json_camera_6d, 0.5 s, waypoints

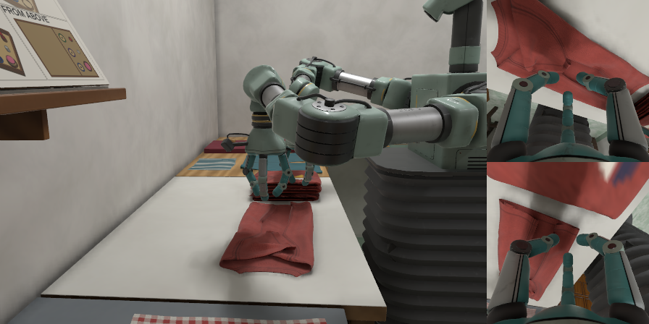R 166 48 1187, 2 98 19, 97 3 -24, 32, tips 0 -24 147, 21 12 146, -20 12 147. L 52 68 952, 2 98 19, -76 -10 64, 32, tips 0 24 146, 21 -12 146, -21 -12 146. Base. Camera 368, -2 -98 -20
{"right": {"position": [0.166, 0.048, 1.187], "rotation": [0.243, -0.189, 0.952, 0.970, 0.032, -0.241], "gripper": 0.032, "thumb": [0.000, -0.024, 0.147], "index": [0.021, 0.012, 0.146], "middle": [-0.020, 0.012, 0.147]}, "left": {"position": [0.052, 0.068, 0.952], "rotation": [-0.649, 0.160, -0.744, -0.760, -0.104, 0.641], "gripper": 0.032, "thumb": [0.000, 0.024, 0.146], "index": [0.021, -0.012, 0.146], "middle": [-0.021, -0.012, 0.146]}, "base": [0.000, 0.000, 0.000]}

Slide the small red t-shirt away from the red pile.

{"right": {"position": [0.183, 0.061, 1.185], "rotation": [0.250, -0.189, 0.950, 0.968, 0.031, -0.248], "gripper": 0.032, "thumb": [0.000, -0.024, 0.147], "index": [0.021, 0.012, 0.146], "middle": [-0.020, 0.012, 0.146]}, "left": {"position": [0.030, 0.062, 1.069], "rotation": [-0.800, 0.134, -0.584, -0.599, -0.144, 0.788], "gripper": 0.032, "thumb": [0.000, 0.024, 0.146], "index": [0.021, -0.012, 0.146], "middle": [-0.021, -0.012, 0.146]}, "base": [0.000, 0.000, 0.000]}
